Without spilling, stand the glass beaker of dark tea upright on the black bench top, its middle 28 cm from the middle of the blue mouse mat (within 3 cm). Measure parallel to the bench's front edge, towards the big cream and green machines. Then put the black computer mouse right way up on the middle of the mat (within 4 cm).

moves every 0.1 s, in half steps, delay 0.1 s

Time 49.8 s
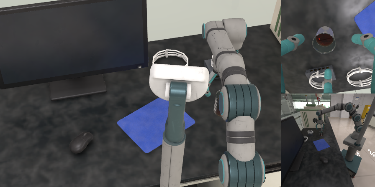C546 R579825572500600501414500552124t500428679i562536679m438536679e569735465

R405500465498510500500
R401504465500516500500
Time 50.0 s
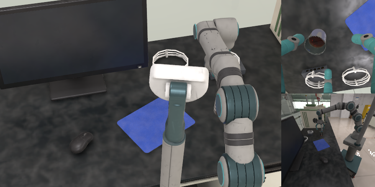C546 R569825568500600500416500554124t500428679i562536679m438536679e565733462

R399504465500522500500
R399506463500524500500
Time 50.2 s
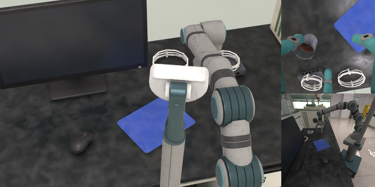C546 R558825564501600501420500560124t500428679i562536679m438536679e562731459

R399506463500524500500
R399504465500526500500
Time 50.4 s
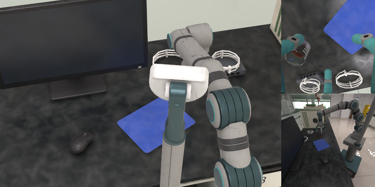C546 R547826560501600501426500568124t500428679i562536679m438536679e559730456

R399506465500526502500
R399506465500526502500
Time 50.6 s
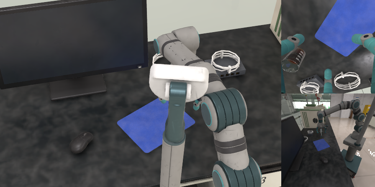C546 R539827557502600501432501573124t500428679i562536679m438536679e557730455

R399504465498526500500
R399504465498526500500
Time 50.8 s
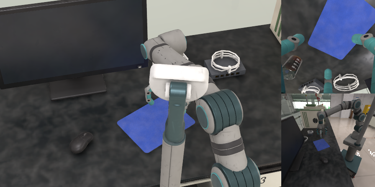C546 R527827554501600501440500580124t500428679i562536679m438536679e554730453

R399504463500526502500
R399506465500524502500
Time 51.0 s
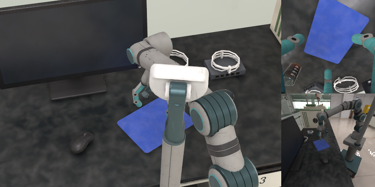C546 R513828549502600500450501587124t500428679i562536679m438536679e548730452

R399506465500524500500
R399506463500526500500
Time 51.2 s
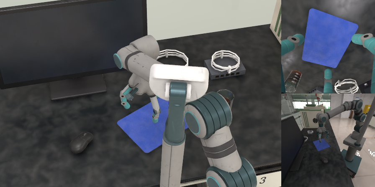C546 R505828546502600500457501590124t500428679i562536679m438536679e546731451

R399504463500526502500
R399506463500526502500
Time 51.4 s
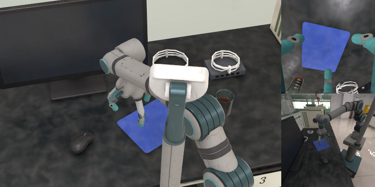C546 R493829542503600500466501594124t500428679i562536679m438536679e541733451

R399504465500526502500
R399506465500524502500
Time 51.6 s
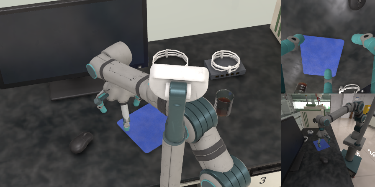C546 R482830537503600500476501597124t500428679i562536679m438536679e537735451

R399510463500522500500
R401520463500518500500
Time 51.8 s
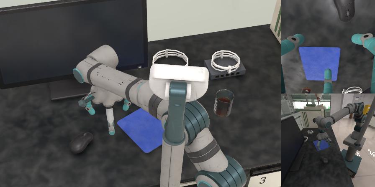C546 R468830533503600500488501599124t500428679i562536679m438536679e528739451

R405530467500512502500
R421542472500506502500
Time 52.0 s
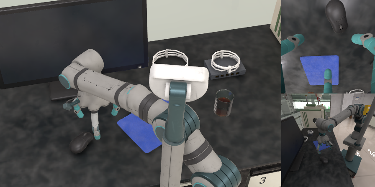C546 R459832529503600500493501600124t500428679i562536679m438536679e525741451

R439552478500502502500
R464548489
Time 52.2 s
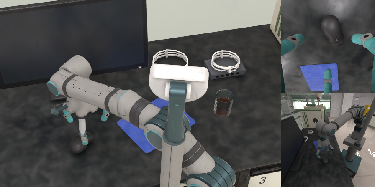C546 R448838526503600499496501600124t500428679i562536679m438536679e518748451

R486534496500500502500
R498516500
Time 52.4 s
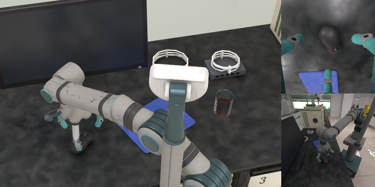C546 R446843525503600499496501600124t500428679i562536679m438536679e517749451

hold
hold
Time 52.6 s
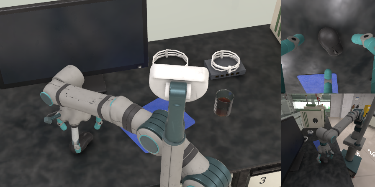C546 R445845524503600499497501600124t500428679i562536679m438536679e516750452

hold
R500516502500506500500t500505500i496498500m504498500
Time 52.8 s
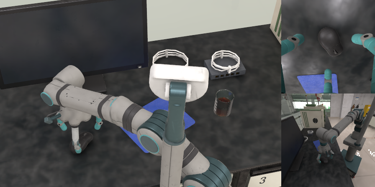C546 R445845525503600499496501600124t500428679i562536679m438536679e517750452

R500532504500514500500
R502546504500514500500t500505500i496498500m504498500
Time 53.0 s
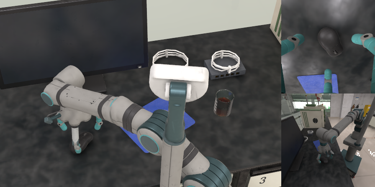C546 R445846525503600499498501600123t500429679i562535679m438536679e516750452

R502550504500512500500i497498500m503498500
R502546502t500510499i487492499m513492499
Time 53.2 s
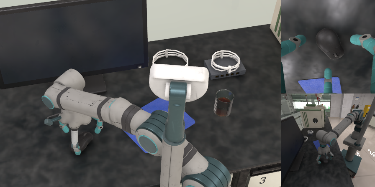C546 R445851525503600499504501600116t500433679i559534679m441534679e515752453

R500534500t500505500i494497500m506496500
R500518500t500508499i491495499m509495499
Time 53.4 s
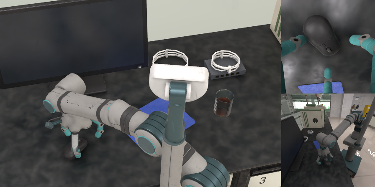C546 R445857525503600499507501600103t500438679i553530679m447530679e514754454

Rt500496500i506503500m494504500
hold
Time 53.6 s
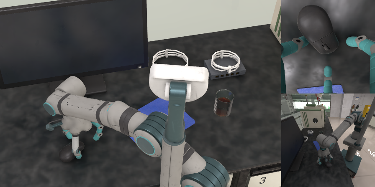C546 R445859525503600499507501600098t500440679i551529679m449529679e514755454

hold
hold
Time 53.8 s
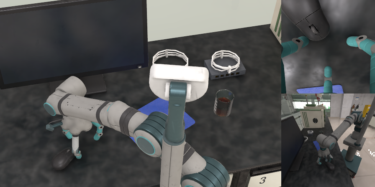C546 R445859525503600499507501600105t500437678i554531679m446531679e514755454

R500486500m499500500
R502468500
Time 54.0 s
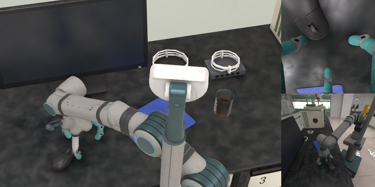C546 R445859525503600499507501600110t500436678i556532678m444533679e514754454

R502450500
R508444504
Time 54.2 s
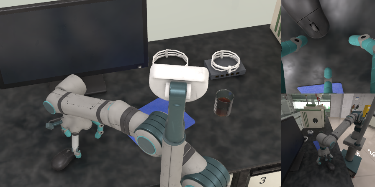C546 R446854525503600499507501600110t500436678i556532678m443532678e515752453

R522452515500502500500
R541470525500506500500
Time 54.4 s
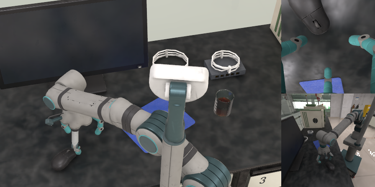C546 R446849526503600499507501600110t500435678i556532678m443532678e516751453

R563488536500508500500
R577494548500508500500
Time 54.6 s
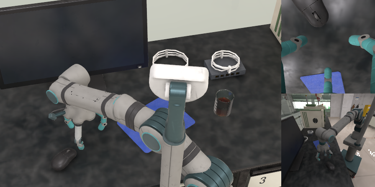C546 R451846528502600499509501600110t500435678i556532678m443532678e519749453

R585500552500510500500
R587502552500510500500
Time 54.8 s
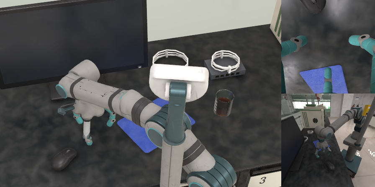C546 R459845534502600499512501599110t500435678i556532678m443532678e523747455

R583500550500508498500
R577500548500508498500
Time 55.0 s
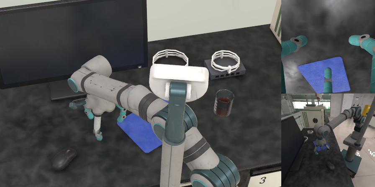C546 R469845539502600499516501599110t500435678i556532678m443532678e527745457

R559512538
R539528525500502500500
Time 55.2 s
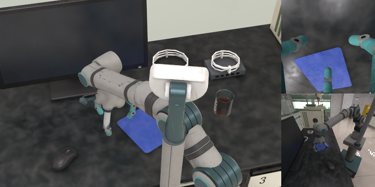C546 R477845545502600499519501598110t500435678i556532678m443532678e530745459

R520544511
R508552504
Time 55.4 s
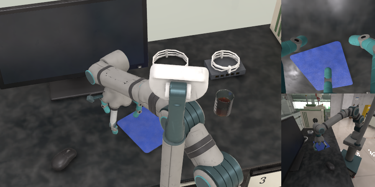C546 R482850548502600498520501598110t500435678i556532678m443532678e531746462

R502546500
R500530500
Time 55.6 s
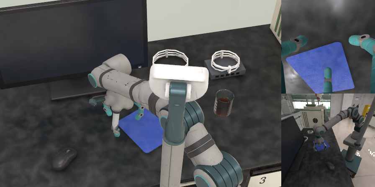C546 R483854548502600498520501598110t500435678i556532678m443532678e531747463

R498514500e496496504
hold
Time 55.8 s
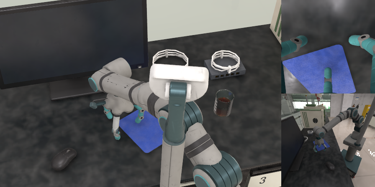C546 R483858548502600498520501598110t500435678i556532678m443532678e530748463

hold
hold
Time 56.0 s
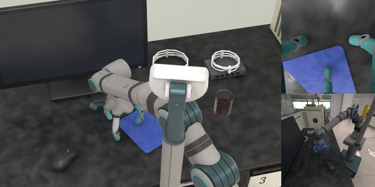C546 R483859548502600498520501598110t500435678i556532678m443532678e530747464

hold
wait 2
Re502508498
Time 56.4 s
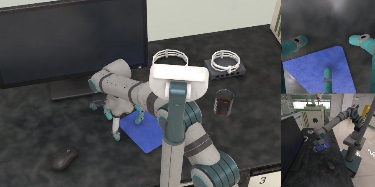C546 R483858548502600499520501598110t500435678i556532678m443532678e530747463

R500496500t500493500i506504500m494504500
R496482496
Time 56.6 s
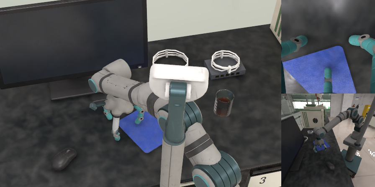C546 R483858548502600498520501598110t500435678i556532678m443532678e530748463

R490466490
R478446481
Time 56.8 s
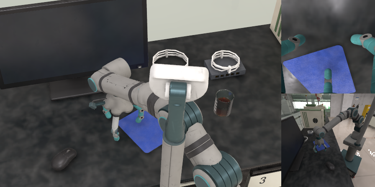C546 R482855547502600499520501598122t500429678i562535679m438536679e531747462

R467438471498498500500
R449444457496494502500
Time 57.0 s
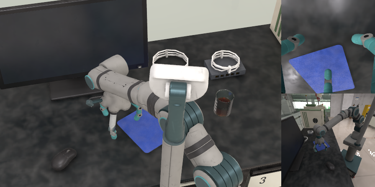C546 R479850545502600499520501598123t500429678i562536678m438536679e531746461

R435462446494492504500
R424484438492492504500
